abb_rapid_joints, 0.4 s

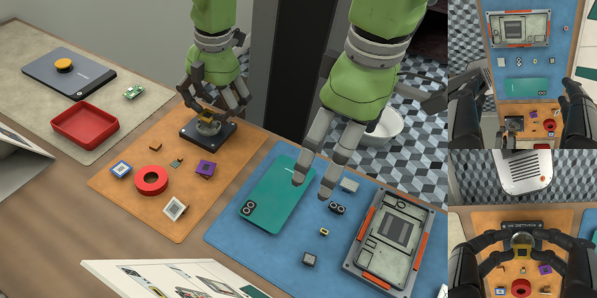R joints -26 -38 50 99 123 144 71, 318 -82 41, 0 0 -100, 20 98 0, 29, tips 18 -23 131, 18 23 131, -18 20 129, -18 -21 130. L joints -8 -33 84 65 110 160 -78, 429 151 143, 0 0 -100, 97 -26 0, 126, tips 18 74 147, 18 -74 147, -18 -74 147, -18 74 147. Torso joints 723. Camera 791 128 497, -63 -25 -74, -38 93 1
T_ROB_R: MoveAbsJ [-26.2,-38.2,50.2,98.8,122.9,143.8,71.0], vmax, fine, tool0;
T_ROB_R: g_MoveTo 29.4;
T_ROB_R: Set_thumb [18.4,-22.6,131.0];
T_ROB_R: Set_index [18.4,22.8,130.8];
T_ROB_R: Set_middle [-18.4,19.5,128.8];
T_ROB_R: Set_ring [-18.4,-20.6,129.7];
T_ROB_L: MoveAbsJ [-7.6,-32.8,84.3,65.4,109.6,159.9,-77.7], vmax, fine, tool0;
T_ROB_L: g_MoveTo 126.1;
T_ROB_L: Set_thumb [18.4,74.0,146.6];
T_ROB_L: Set_index [18.4,-74.1,146.5];
T_ROB_L: Set_middle [-18.4,-74.1,146.5];
T_ROB_L: Set_ring [-18.4,74.1,146.5];
Set_torso [722.9];

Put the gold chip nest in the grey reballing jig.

T_ROB_R: MoveAbsJ [-26.1,-37.6,49.0,98.9,123.6,142.8,71.8], vmax, fine, tool0;
T_ROB_R: g_MoveTo 29.2;
T_ROB_R: Set_index [18.4,22.9,130.8];
T_ROB_R: Set_middle [-18.4,12.1,126.2];
T_ROB_R: Set_ring [-18.4,-11.1,125.7];
